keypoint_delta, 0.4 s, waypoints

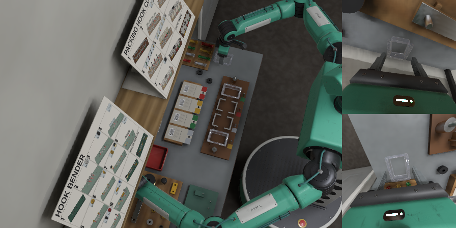R 191 1721 1099, 0 100 0, -31 0 -95, 74. L -306 1719 407, -51 86 7, -13 0 -99, 74. Base. Camera 1755, -4 91 41, 100 4 0

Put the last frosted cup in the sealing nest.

R501521501 L500520505500500500501500500 B500500500
